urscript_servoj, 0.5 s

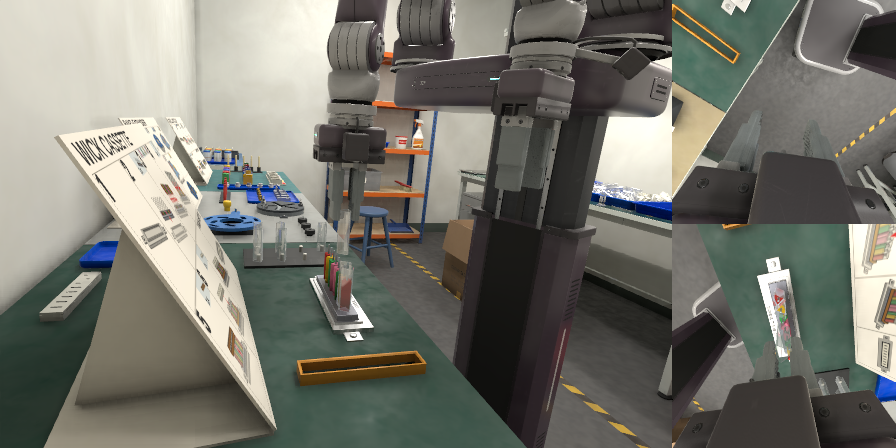R joints -30 52 14 101 -1 13 -36, 388 -2 159, 0 -1 -100, 92 -39 0, 18. L joints 1 -1 60 117 -1 4 -85, 267 193 232, 0 0 -100, -100 -8 0, 50. Torso joints 889. Base. Camera 746 456 284, -58 -78 -24, -81 59 6
servoj([-0.5199, 0.9136, 0.2508, 1.7630, -0.0201, 0.2202, -0.6292]) # right
rq_move(207) # right
servoj([0.0114, -0.0154, 1.0449, 2.0408, -0.0218, 0.0690, -1.4781]) # left
rq_move(119) # left
set_torso([0.889])
set_base([0.000, 0.000, 0.0000])

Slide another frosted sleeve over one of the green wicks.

servoj([-0.5198, 0.9322, 0.2521, 1.7456, 0.0104, 0.2095, -0.6689]) # right
rq_move(215) # right
servoj([0.0120, -0.0148, 1.0444, 2.0411, -0.0168, 0.0686, -1.4835]) # left
